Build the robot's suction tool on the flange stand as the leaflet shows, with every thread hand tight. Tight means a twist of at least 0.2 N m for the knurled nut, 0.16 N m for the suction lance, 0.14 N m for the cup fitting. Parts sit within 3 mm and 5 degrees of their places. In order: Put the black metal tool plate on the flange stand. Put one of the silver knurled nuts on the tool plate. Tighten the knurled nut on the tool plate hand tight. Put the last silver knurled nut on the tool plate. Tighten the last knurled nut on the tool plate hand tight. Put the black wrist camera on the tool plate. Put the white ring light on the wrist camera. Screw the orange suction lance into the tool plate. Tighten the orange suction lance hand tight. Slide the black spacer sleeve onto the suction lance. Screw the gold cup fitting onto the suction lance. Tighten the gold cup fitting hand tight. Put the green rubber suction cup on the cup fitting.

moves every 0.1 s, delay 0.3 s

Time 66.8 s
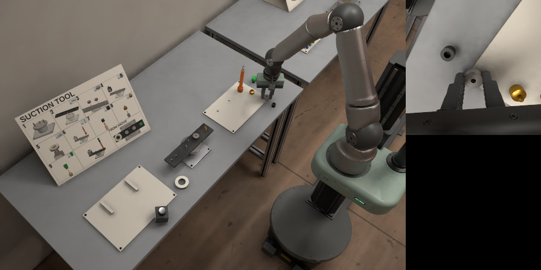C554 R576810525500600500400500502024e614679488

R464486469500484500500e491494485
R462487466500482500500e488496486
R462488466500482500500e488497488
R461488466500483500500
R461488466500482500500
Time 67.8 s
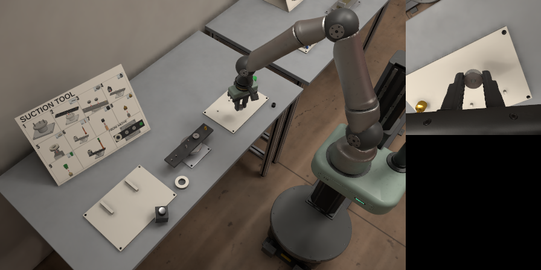C554 R542795496500600501413500450024e605674475

R461488466500482501500e481508494
R462489466500483500500e479510495
R461491466500483500500e477513495
R460494465500482500500
R461497465500481500500
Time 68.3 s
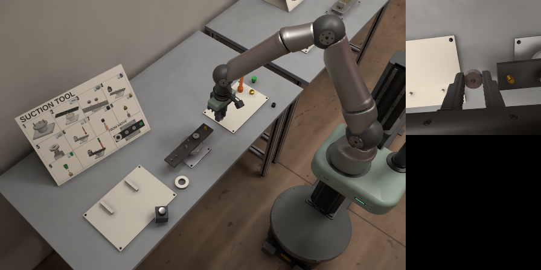C554 R520788477500600500436500424024e596678472

R461501466500481501500
R462507466500482501500
R462512466500482500500e467529492
R471511474500486500500
R487506489
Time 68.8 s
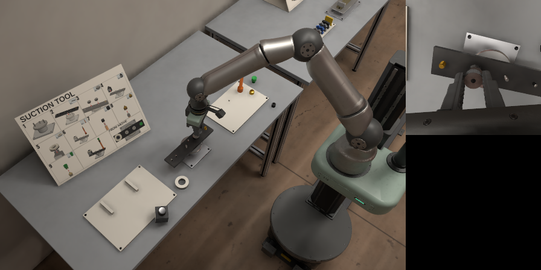C554 R499787458500600500466500406024e581687468

R498501498
hold
hold
R500502500
R499505500
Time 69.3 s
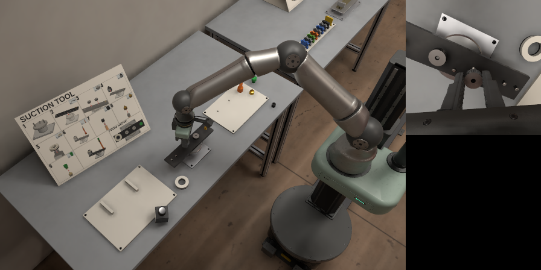C554 R489790449500600500481500402024e570696465

R499507500
R500508500
R501509500
R501510500
R500511500
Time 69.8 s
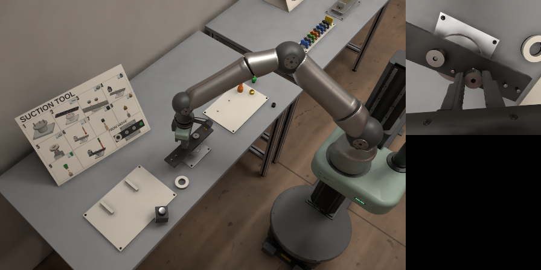C554 R488792449500600500481500402024e570697465

hold
hold
R500501501500521501500
R500501501500544501500
R500501501500552500500e499496487
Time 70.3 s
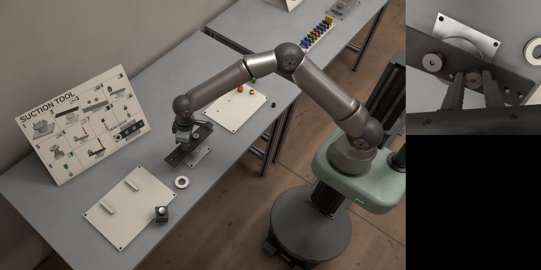C554 R489795449500600500481500402024e569698465

R500501501500552500500
R500501501500552500500
R500501501500553500500
R500501500500553500500e499496486
R500501500500552500500
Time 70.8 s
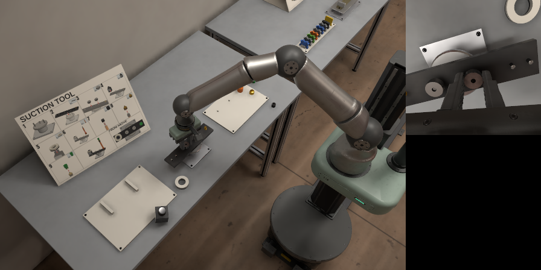C554 R489795449500600500416500446024e569696459

R500501500500552500500
R500501500501552500500
R500501500501552500500e499499486
R500501500500552500500
R500501500500553500500
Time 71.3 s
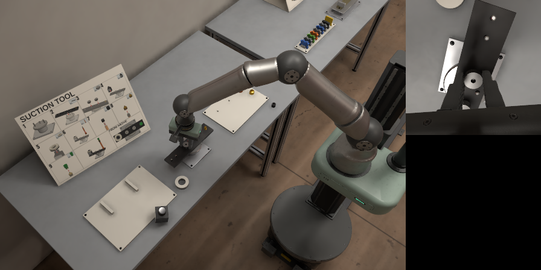C554 R489795449500600500409500542024e568693450

R500501500501549500500
R500501500500530500500
hold
hold
R500501500500500500500
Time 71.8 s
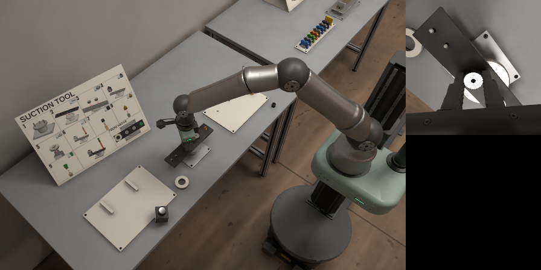C554 R489795449500600500479500598024e568693442

hold
R500501500500496500510
R500501500500477500507e500500509
R500500500500456500500
R500499501500446500500
R499500500500445500500e501502518
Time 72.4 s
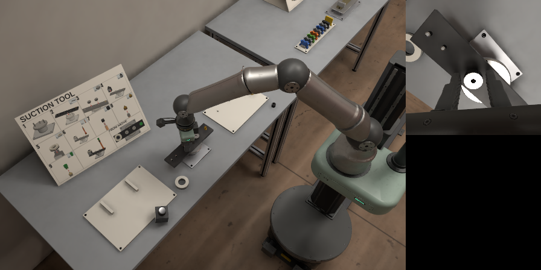C554 R489796449500600500476500597032e568693441

R499500500500446500500
R500500500500446500500
R501500499500445500500e501503517
R500500500500445500500
R500500501500446500500
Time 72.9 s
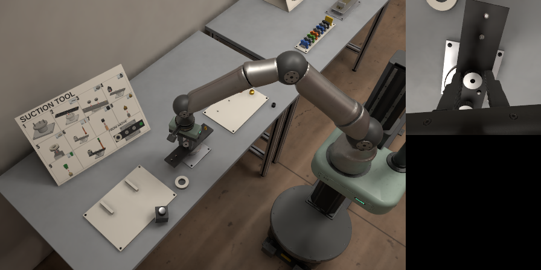C554 R489796449500600500405500532031e568693450

R500500500500445499500e501506517
R500500500500445499500
R500500501499446500500
R500500500499446500500e501507518
R500500500500445500500
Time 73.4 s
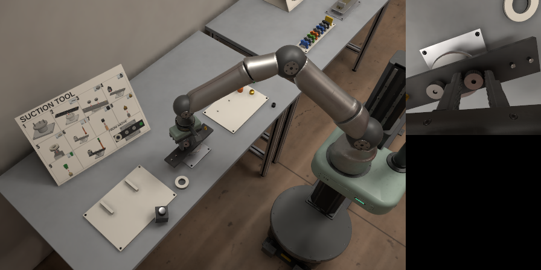C554 R489795449500600500425500434031e569695459

R500501500500445500500
R500500499500445500500e500510516
R500500500500445500500
R500500500500446500500
R500500500500446500500e500510514
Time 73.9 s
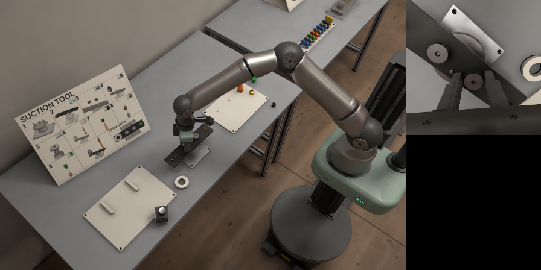C554 R489796449500600500519500402031e569699467

R500501500500446500500
R500500501500445500500
R500500500500445500500e500513514
R500500500500446500500
R500501500500446500500
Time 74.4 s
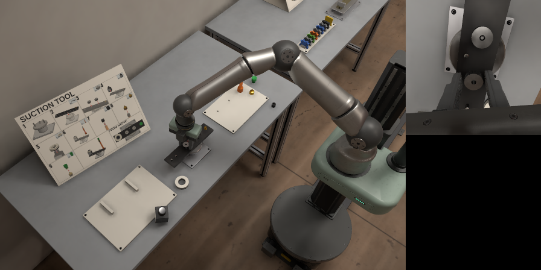C554 R489796449500600500594500467031e570704475

R500500499500445500500e499513511
R500500500500445500500
R500500501500445500500
R500500500500445500500e499513510
R500501500500446500500
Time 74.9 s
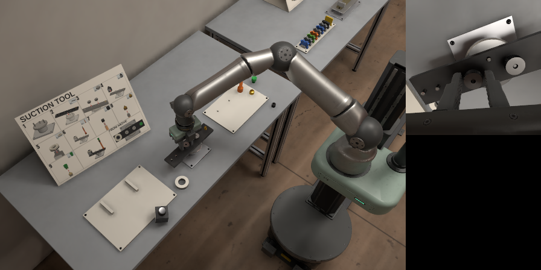C554 R489795449500600500576500565031e569711482

R500501500500453500484
R500500500500491500500
R500500501500533500500e501495497
R500500501500552500500
R500500501500556500500
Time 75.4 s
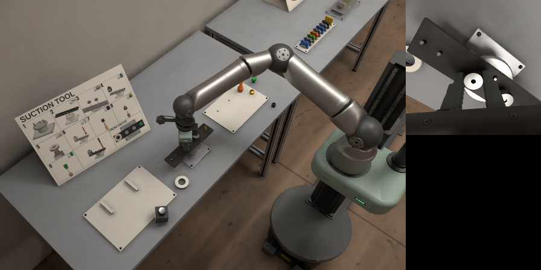C554 R489795449500600500496500600025e569717486

R500500501500556500500e501488491
R500500501500555500500
R500500501500555500500
R500500501501555500500e501488490
R500500501501556500500
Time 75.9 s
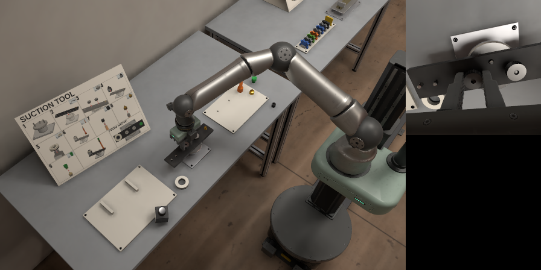C554 R489796449500600499580500560025e569712483

R500500501500556500500
R500500501500555500500e500489487
R500500501501555500500
R501500501501555500500
R501500501500555500500e500490487
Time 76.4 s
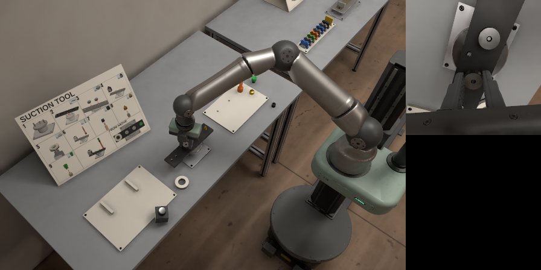C554 R489796449500600499592500461025e570706477

R501500501500555499500
R501500501500555499500
R501500501500555500500e499492485
R501500501501555500500
R501500501500555499500
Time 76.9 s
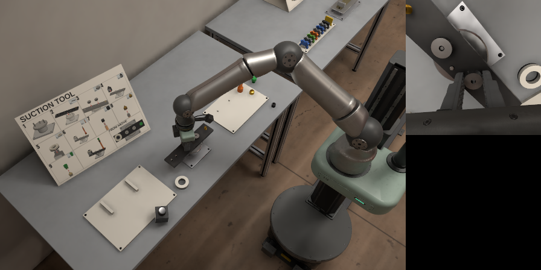C554 R489796449500600500513500401025e569700469

R501500500500555500500e499494486
R501500500501554500500
R501500500500554500500
R501500500500555500500
R501500500500555499500e498497484
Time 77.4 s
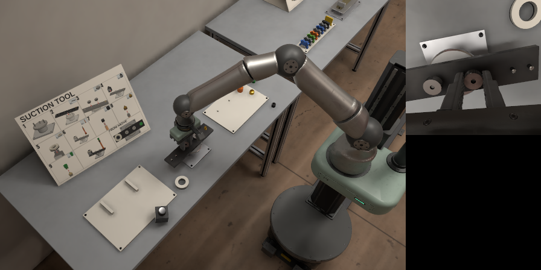C554 R489796449499600500421499439025e569696460

R500500500500555499500
R500500500501555500500
R500500500501554500500e499498485
R500500500500554500500
R500500500500555500500
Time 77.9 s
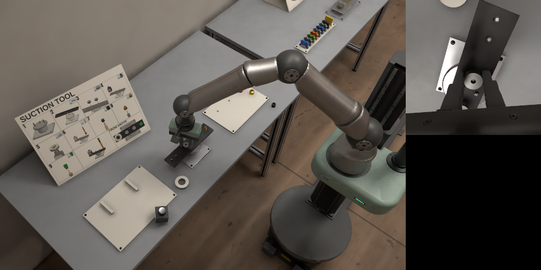C554 R489796449500600500407500538025e568693451

R500500500500551500500
R500499500500532500500
hold
hold
hold
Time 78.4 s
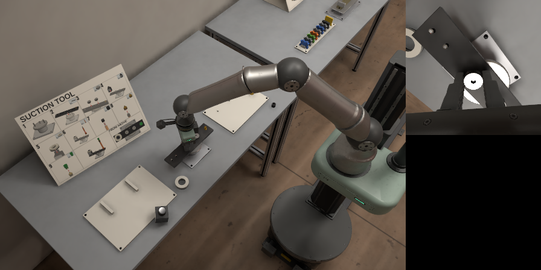C554 R489796449500600500479500598025e568693442

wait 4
R500499500500477500510e501500509
R500499500500454500507
R500499500500446500500
R500500499500445500500e501501518
R501501500500445499500
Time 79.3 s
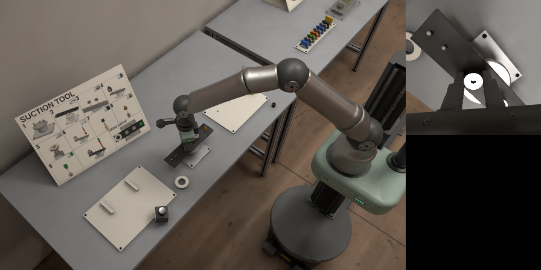C554 R489796449500600500469500595030e568693443

R501500501500446499500
R500500499500446500500
R500500500499445500500e501505519
R500501500500445500500
R500501501500446500500
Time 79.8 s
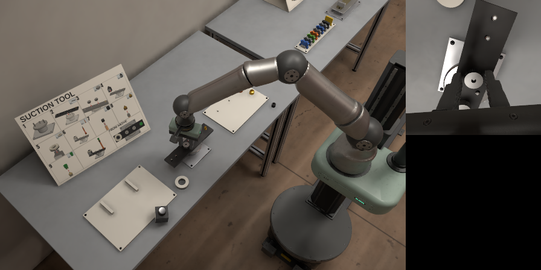C554 R489795449500600500402500522032e568693451

R500500499500445500500e501506518
R500500501500445499500
R500500501500446499500
R500500499500446500500
R500501500500445500500e501509518
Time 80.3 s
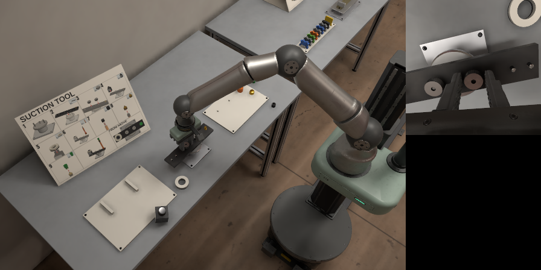C554 R489796449499600500432500427032e569696461

R500500500500445500500
R500500500499446500500
R500500499500446499500
R500500500500445500500e500512515
R500500500500445500500
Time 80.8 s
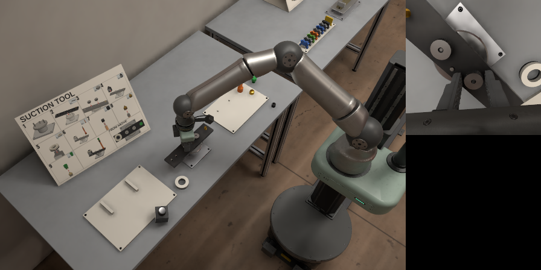C554 R489796449500600500529500404032e570700470

R500500501500446500500
R500501500500445500500e499512513
R500501501500445500500
R500500500500446500500
R500500499500446500500e499513512
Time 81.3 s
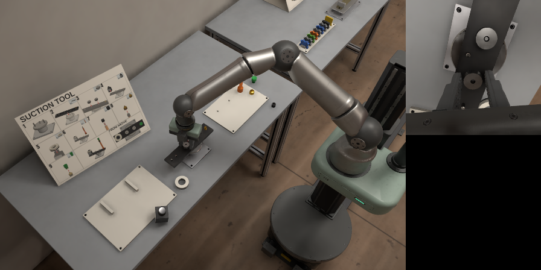C554 R489795449500600500597500477032e570706477

R500500500500445500500
R500501501500445500500
R500500499500445500500e499513509
R500500500500446499500
R500500501500453499483
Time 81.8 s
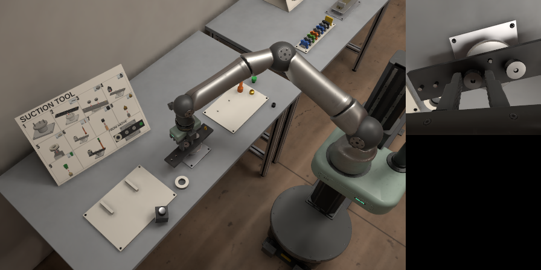C554 R489796449500600500569500572032e569713483

R500500499500491500500e500504502
R500501500500533500500
R500501500500552500500
R500501500500555500500
R500501500500555500500e501488492
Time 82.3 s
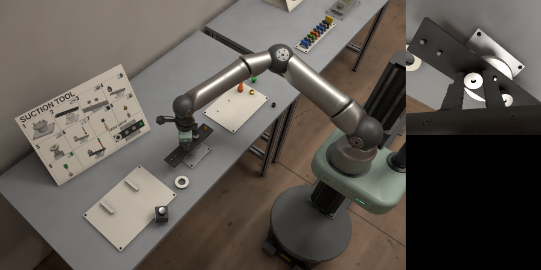C554 R489795449500600500501500600024e569718487

R500501500501555500500
R500501500501555500500e501489491
R500501500501555500500
R500501501500555500500
R500501501500554500500e501489488
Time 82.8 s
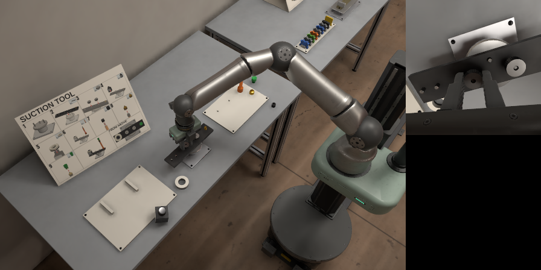C554 R489796449500600500586500551024e569711482

R501501501500554500500
R501501500501555500500e500490487
R501501500501555499500
R501501500500555499500
R501501500500555500500
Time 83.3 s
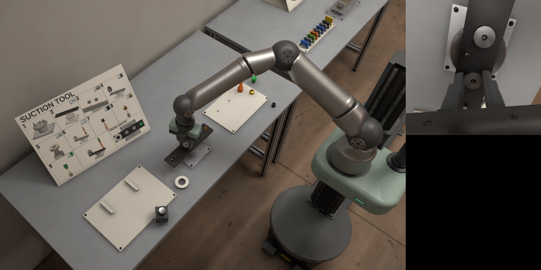C554 R489796449499600499588500452024e570704475

R501501500500555500500e499492487
R501501500500555499500
R501501500500554499500
R501501500500555500500
R501501500500555500500e499494485
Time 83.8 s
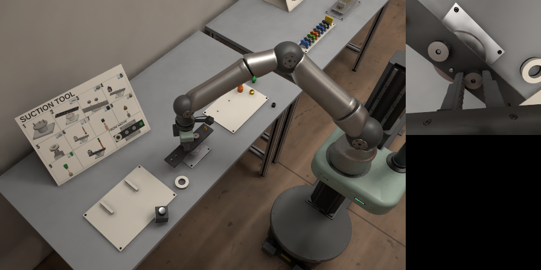C554 R489796449499600500502500400024e569699468

R501500500500555499500
R501500500500554499500
R501500500501554500500e499495485
R501500500501555500500
R501500500500555500500
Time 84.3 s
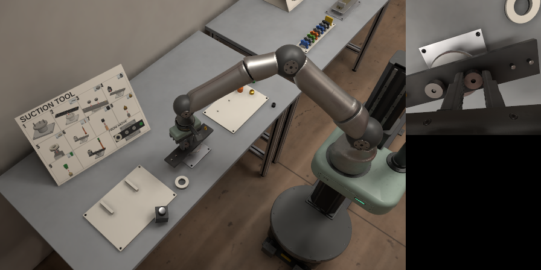C554 R489796449500600500415500448024e569695459

R500500500500554500500
R500500500500555499500e498499484
R500500500500555499500
R500500500500554500500
R500500500501551500500
